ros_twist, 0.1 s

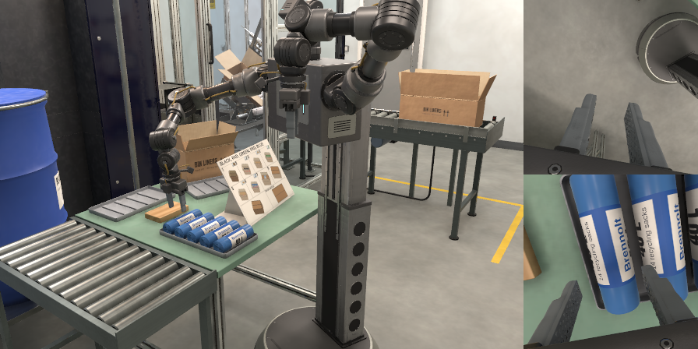R 495 -289 108, -9 -4 -99, -41 91 0, 62. L 361 366 529, 0 0 -100, -70 -71 0, 30. Base. Camera 1013 1396 826, -45 -83 -32, -88 48 -2

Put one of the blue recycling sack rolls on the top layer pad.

right_twist: {linear: {x: 0.001, y: 0.001, z: -0.150}, angular: {x: 0.00, y: 0.00, z: 0.00}}
right_gripper: {position: 0.062}
left_twist: {linear: {x: 0.000, y: 0.000, z: 0.000}, angular: {x: 0.00, y: 0.00, z: 0.00}}
left_gripper: {position: 0.030}
cmd_vel: {linear: {x: 0.000, y: 0.000}, angular: {z: 0.00}}
